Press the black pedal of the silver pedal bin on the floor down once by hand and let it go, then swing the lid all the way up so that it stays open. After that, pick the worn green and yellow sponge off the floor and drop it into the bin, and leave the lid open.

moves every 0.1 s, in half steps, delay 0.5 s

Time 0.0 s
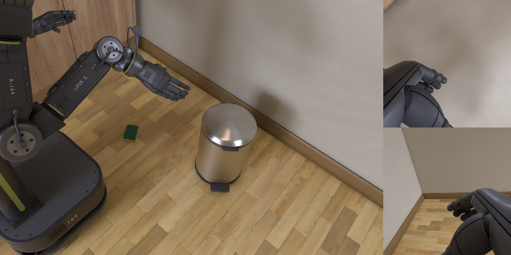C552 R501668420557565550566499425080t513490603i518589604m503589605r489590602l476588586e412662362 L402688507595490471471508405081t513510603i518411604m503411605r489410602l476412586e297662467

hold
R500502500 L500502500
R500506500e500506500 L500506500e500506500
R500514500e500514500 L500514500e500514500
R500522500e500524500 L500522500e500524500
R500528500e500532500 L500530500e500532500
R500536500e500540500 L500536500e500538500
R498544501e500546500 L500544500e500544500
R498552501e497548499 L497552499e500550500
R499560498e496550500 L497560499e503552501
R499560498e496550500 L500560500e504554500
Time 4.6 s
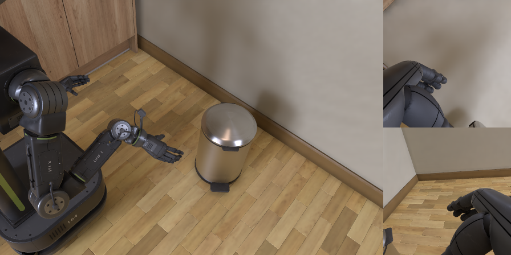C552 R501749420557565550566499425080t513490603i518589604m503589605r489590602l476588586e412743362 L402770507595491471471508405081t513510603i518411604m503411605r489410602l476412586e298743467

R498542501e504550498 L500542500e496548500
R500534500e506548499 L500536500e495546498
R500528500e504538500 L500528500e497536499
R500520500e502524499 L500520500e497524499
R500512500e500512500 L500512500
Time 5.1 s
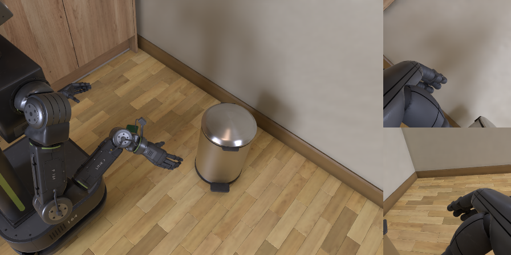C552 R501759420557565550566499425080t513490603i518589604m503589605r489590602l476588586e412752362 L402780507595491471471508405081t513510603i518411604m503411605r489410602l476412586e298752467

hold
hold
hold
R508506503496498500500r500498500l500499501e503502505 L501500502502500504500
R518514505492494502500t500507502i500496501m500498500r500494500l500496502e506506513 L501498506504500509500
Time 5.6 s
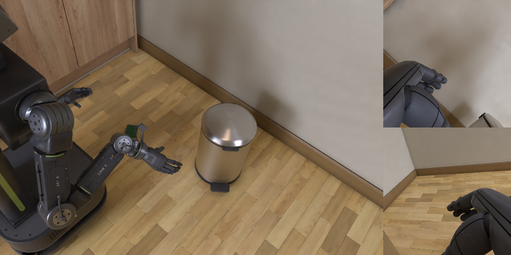C552 R501767420557565550566499425080t513490603i518589604m503589605r489590602l476588586e412762362 L402787507595491471471508405081t513510603i518411604m503411605r489410602l476412586e297761467

R536526509485488501500t500502501i500498501r500498500l500499501e512514525 L504496513508498516500
R552536515480482501500t500506501i500493501m500493500r500495500l500496502e529514524 L507494519513496523500
R569548523474476501500t500509500i500490500m500488500r500491500l500494503e558508514 L512492525517496530500
R581554525470474501500t500510500i500488500m500488500r500488500e581496503 L514492529519496535500
R589558528465472501500t500509499i500490499m500488500r500488500l500493503 L516490532519496540500
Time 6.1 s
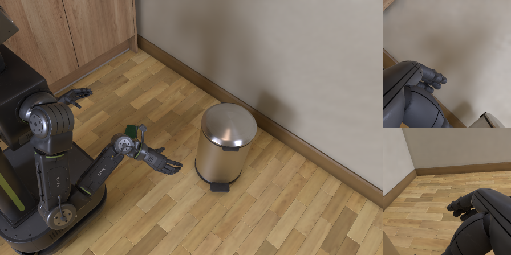C552 R502768420556567549567498426080t513491604i518588605m503589605r490587602l476586587e413762363 L402788508595493471471508405081t513510603i518411604m503411605r489410602l476412586e297761467

R593558528464470499500t500507499i500489500m500488500r500488500l501490502 L514488533519496540500
R597556531464468499500t500510500i500488500m500488500r500488500l500489501 L515486535522494541500
R600552532466468499500t500512500i500487500m500488500r500488500l500489500 L516484537523494538500
R601548534468468498500t500511500i500488500m500488500r500488500l500489500e603474524 L516482539523494538500
R601546536468466498500t500510500i500489500m500488500r500489500l500487500e601470529 L516478539521494539500
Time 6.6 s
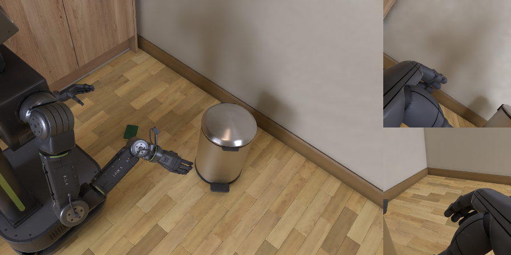C552 R515778424549575545577487438061t513502605i518575605m503576605r490576602l476580590e421764366 L405788512595514473471512405081t513510603i518411604m503411605r489410602l476412586e295760470

R603542535467466496500t500510500i500495500m500495500r500494500l500489500e598466537 L516474543523494538500
R602536533468466498500r500496500l500495500 L516468548523494538500
R593530528471470496500t501514496i500491497m500495498l500498500 L517464554524494537500
R581522525474474497500t500501500i500498500m500497500l500499500 L519456558524494537500
R561516520481480498500t500504499i500499500m500499500 L520446566526494536500
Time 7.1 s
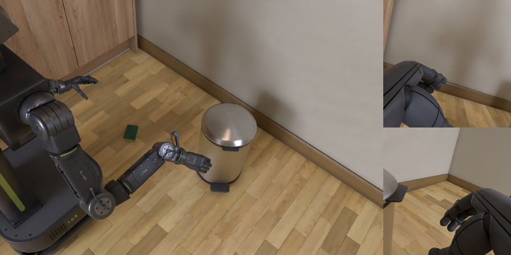C552 R538791432539586533590472466025t513518605i518556605m503556606r490556602l477560592e447759371 L408785522586548483470519406081t513510603i518411604m503411605r489410602l476412586e295759481

R542508513486486498500t501513496i500495499m500498499 L522436574525496534500
R523502507493492499500t500501500i499500500m500499500 L521428581526496532500e549470596
Rt501508497i500495498m500497499 L522420583524498526500
R502498499t499491503i500505501m500502501 L520422579522498523500
L516428570518500518500
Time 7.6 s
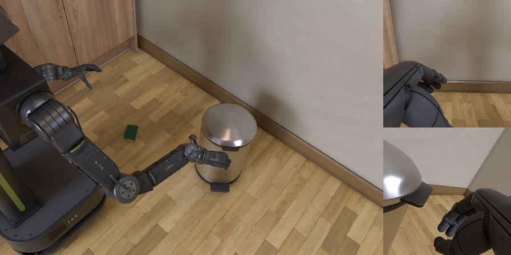C552 R556798438535591523594466491009t513528603i518549604m503551605r490552602l477554592e462753380 L411779532571570496469526409081t513510603i518411604m503411605r489410602l476412586e299758493

Rm500502501 L512444552512500512500
L508460536510500506500
L505478520
hold
hold
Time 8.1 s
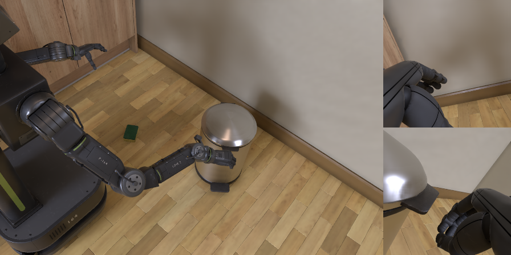C552 R561799439534592520594465497004t513532603i518549604m503550605r490552602l477554592e466751384 L416764550554583511464535414081t513510603i518411604m503410605r489410602l476412586e309752513

hold
hold
hold
hold
R498496501
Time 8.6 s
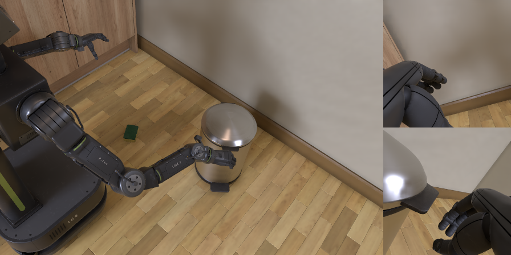C552 R561799439534592520594465497012t512527605i518552605m503552605r490552602l477554592e466751384 L417757557551585516462538416081t513510603i518411604m503410605r489410602l476412586e313748519

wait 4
R499504498 L497504499
R499514498e502512499 L497514499e499512503
R500526500e502526499 L498526501e500526504
R500538500e502542499 L500538500e502540504
R500548500e499550503 L500550500e503548501
R500560500e498554505 L499560498e500554496
R498560501e498556505 L499562498e500556496
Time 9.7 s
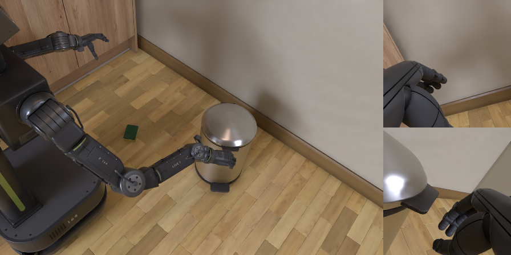C552 R560800439535592520594465497012t512527605i518552605m503552605r490552602l477554592e466751384 L417758556551585516462538416081t513510603i518411604m503410605r489410602l476412586e313748519

R498558501e498554505 L497560499e501556497
R497550499e500552500 L498550501e502552499
R499550498e500552500 L498548501e503550501
R500550500e500552500 L500548500e503552501
R500552500e501554502 L499552498e503554501
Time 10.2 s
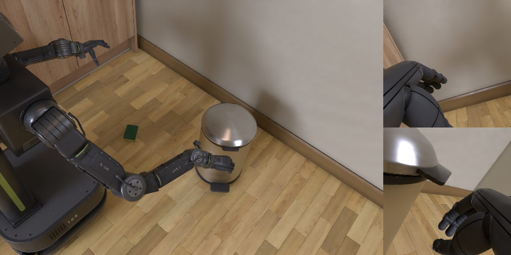C552 R561810439534592520594465497012t512527605i518552605m503552605r490552602l477554592e466759384 L417768557551585516462538416081t513510603i518411604m503410605r489410602l476412586e313756519

R500552500e501554502 L499554498e502554499
R500552500e499554503 L499554498e500554500
R500548500e500552500 L500550500e501552502
R498548501e500552500 L500550500e501552502
R497548499e499552498 L498548501e501552502
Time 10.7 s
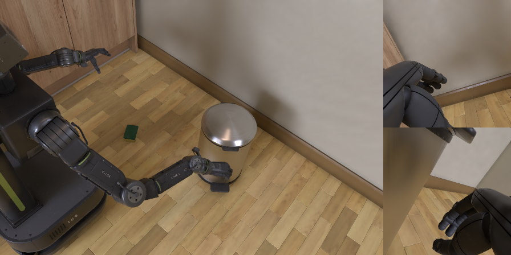C552 R560823439534592521594465497012t512527605i518552605m503552605r490552602l477554592e466773385 L417781557551585516462538416081t513510603i518411604m503410605r489410602l476412586e313770519

R499552498e500552500 L498552501e500552500
R500552500e501552502 L500552500e502554499
R500550500e501552502 L500552500e502552499
R500548500e499552503 L499550498e502552499
R500546500e500550500 L499548498e501550502
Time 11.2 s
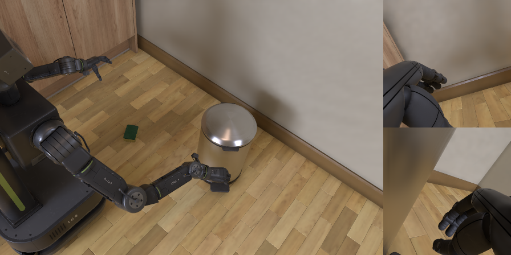C552 R560835439534592520594465497012t512527605i518552605m503552605r490552602l477554592e466785385 L417792557551585516462538416081t513510603i518411604m503410605r489410602l476412586e313782519

R500546500e502550499 L499546498e501550502
R500540500e502548495 L500540500e503548505
R500530500e502540495 L498530501e503540505
R500516500 L498516501
hold
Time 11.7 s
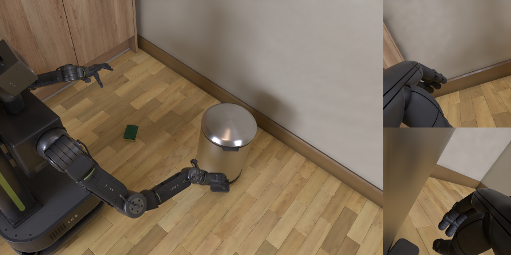C552 R560846439534592521594465497012t512527605i518552605m503552605r490552602l477554592e466796385 L417804556551585516462538416081t513510603i518411604m503410605r489410602l476412586e313793519

hold
hold
hold
hold
R501504502
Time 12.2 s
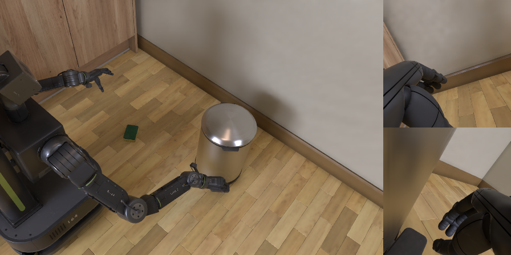C552 R560852439534592521594465497012t512527605i518552605m503552605r490552602l477554592e466803384 L417810557551585516462538416081t513510603i518411604m503410605r489410602l476412586e313800520

R501512506
R503526512
R508538516 L500500500
R511550519497498499500
R512554521
R509552518
R505546515
R503536510498500501500
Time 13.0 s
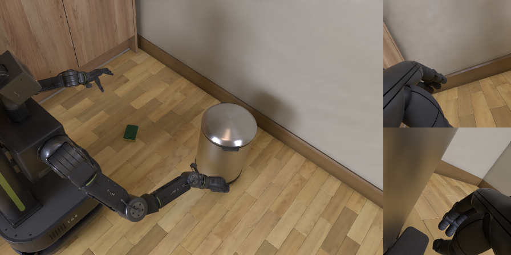C552 R561854440534592521594465497012t512527605i518552605m503552605r490552602l477554592e466804386 L417810557551585516462538416081t513510603i518411604m503410605r489410602l476412586e313800519

R501528506
R498528501
R497532499
R496534497t499490503
R496536497t499486504
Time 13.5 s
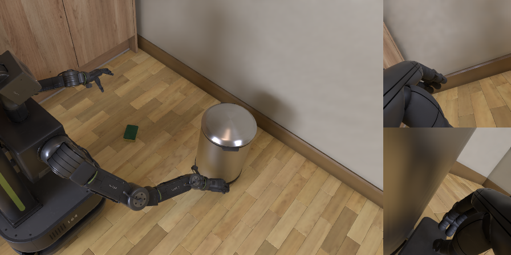C552 R563866444535592520594465498012t512527604i518552605m503552605r490552602l477554592e467805401 L417810557551585516462538416081t513510603i518411604m503410605r489410602l476412586e313801519

R496534497t498484504
R495532498t498482505
R493526499t498480505
R492522497t498490504
Rt499496502i500497499m500498499
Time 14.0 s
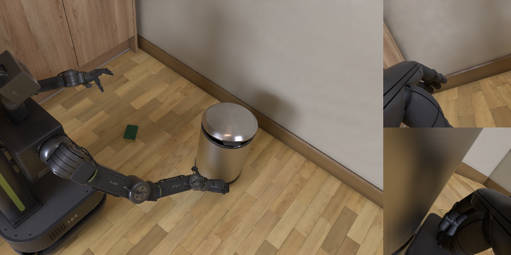C552 R564869445535592519594465498002t514537601i518552605m503551605r490552602l477554592e468804405 L417810557551585516463538416081t513510603i518411604m503410605r489410602l476412586e313801519

Rt499500501i500495499m500497499
Rt499498501
Rt499496502i500499500m500498500
R497502499t499494502
Rt498492503i500501501m500499500
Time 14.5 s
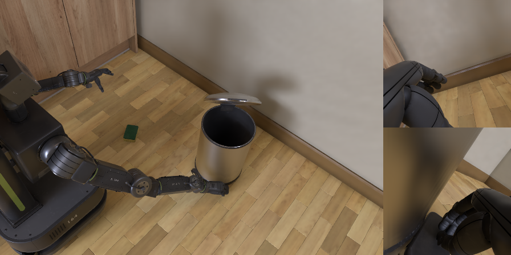C552 R564874445534592519594465498002t514537601i518552605m503552605r490552602l477554592e469802411 L417810557551585516462538416081t513510603i518411604m503410605r489410602l476412586e313801519

R497500499t498491503
R499496498i500501500
R498490496t498490503
R500482496t498488503i500502500m500501500
R500474496t498488503
R498502501t499490502
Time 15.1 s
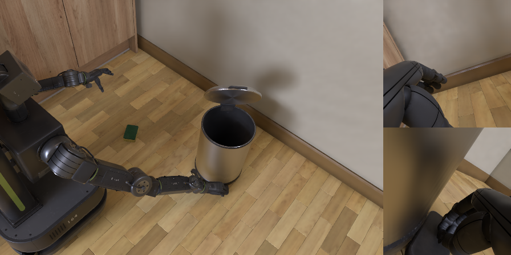C552 R563875445534592519594465498000t515539601i518549605m503551605r490552602l477554592e469802412 L417810557551585516462538416081t513510603i518411604m503410605r489410602l476412586e313801519

Rt500493501
Rt500495501
hold
R497506499
Rt500492502
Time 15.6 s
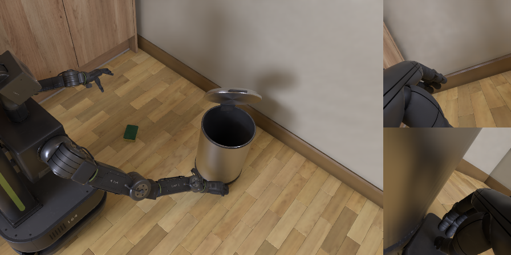C552 R563872444534592519594466498010t512529604i518551605m503551605r490552602l477554592e468804407 L417810557551585516462538416081t513510603i518411604m503410605r489410602l476412586e313801519

Rt500491503
hold
hold
Rt500490502
hold
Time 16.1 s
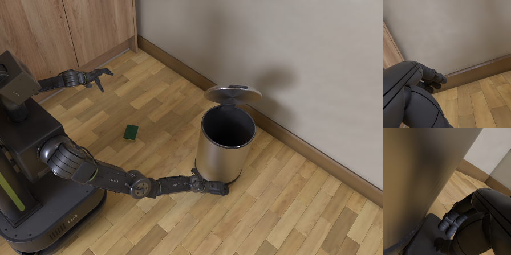C552 R563873444534592519594466498010t512529603i518551605m503552605r490552602l477554592e468803410 L417810557551585516462538416081t513510603i518411604m503410605r489410602l476412586e313801519

hold
R497498499t501489501i500501500r500501500
R497496499
R499488498t501489501
R499482498t500492501
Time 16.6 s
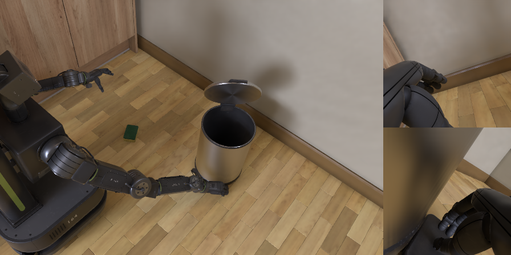C552 R563873444534592519594466498010t512529605i518551605m503552605r490552602l477554592e468803410 L417810557551585516463538416081t513510603i518411604m503410605r489410602l476412586e313801519

R501472497502498499500
R503462496502496499500i500501500m500502500r500501500l500502500
R512446497505490496500t499500499
R518430496506482495500t499500499i500503500m500504500r500503500l500503500
R529408495509474491500i500504500m500504500r500504500l500504500
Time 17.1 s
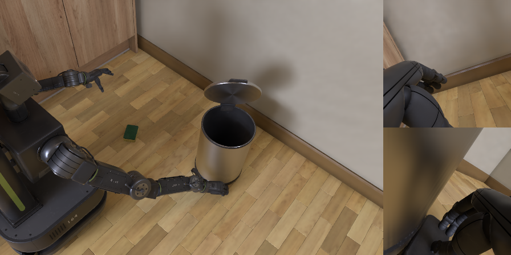C552 R563873444534592519594466498017t513522605i518552605m503552605r490553602l477554592e468804409 L417810557551585516462538416081t513510603i518411604m503410605r489410602l476412586e313801519

R533390495513466489500t500502499
R535374494517462485500t500500499i500505500m500505500r500505500l500505500
R530368492522462485500t500501499i500503500m500503500r500503500l500503500
R522362491524462484500t500497500i500505500m500505500r500505500l500505500
R514362487524464486500t500498500i500503500r500503500l500503500
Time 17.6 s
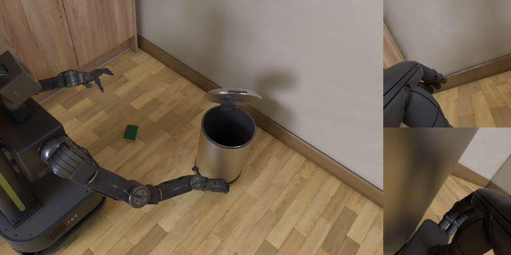C552 R566862444535591524593464504024t513518605i518554605m503555605r490555602l477556592e470803395 L417810557551585516462538416081t513510603i518411604m503410605r489410602l476412586e313801519

R505362482527464487500t500496500i500504500m500504500r500504500l500504500
R497366479530466488500
R490370480533466486500
R484376481533466486500
R483390484531470485500
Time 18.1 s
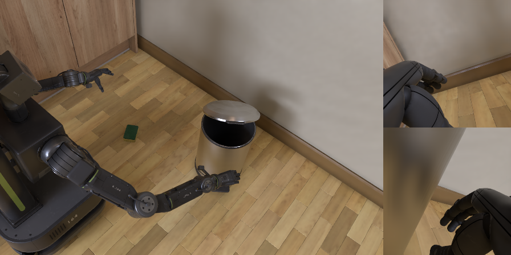C552 R572838444535584542586453521028t513519604i518560605m503560605r489560602l477562592e477790381 L417810557551585516462538416081t513510603i518411604m503410605r489410602l476412586e313801519

R482404486527474487500
R485428492522480490500
R488448494514486493500
R492472497509492496500
hold
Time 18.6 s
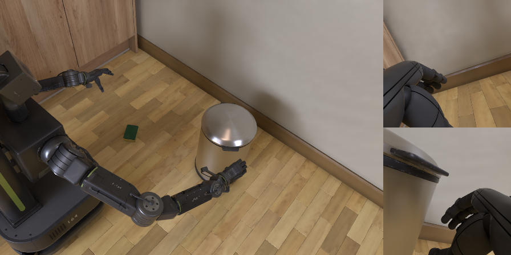C552 R571809441530568567574439530036t512515604i518564605m503564605r489564602l477566592e483770368 L417810557551585516462538416081t513510603i518411604m503410605r489410602l476412586e313801519

R497494499502498499500
hold
hold
R498498505
R499500512
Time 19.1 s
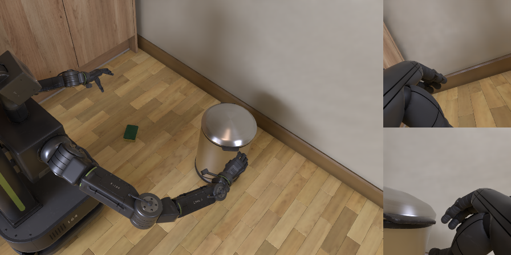C552 R568794440524556579565430530036t512515604i518564605m503564605r489564602l477566592e482764365 L417810557551585516462538416081t513510603i518411604m503410605r489410602l476412586e313801519

R499500525
R498500532
R498498541501500497500
R496494542
R496486538500498496500
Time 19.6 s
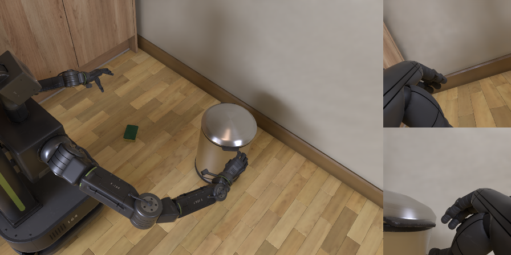C552 R568794440523556580565430530036t512515604i518564605m503564605r489564602l477566592e482764365 L417810557551585516462538416081t513510603i518411604m503410605r489410602l476412586e313801519

R496474529498496496500
R496458520497496495500
R497446512497494493500
R495432513497492488500
R496420515495490485500
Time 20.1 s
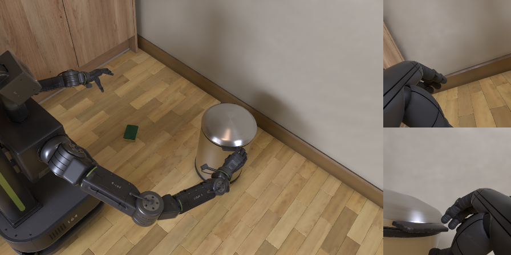C552 R568794448524555580564429530036t512515604i518564605m503564605r489564602l477566592e483767369 L417810557551585516462538416081t513510603i518411604m503410605r489410602l476412586e313801519

R494410520496490482500
R495402527494490478500t502502501
R494396538493490477500t502503501
R493390546492490475500
R493390554492490475500
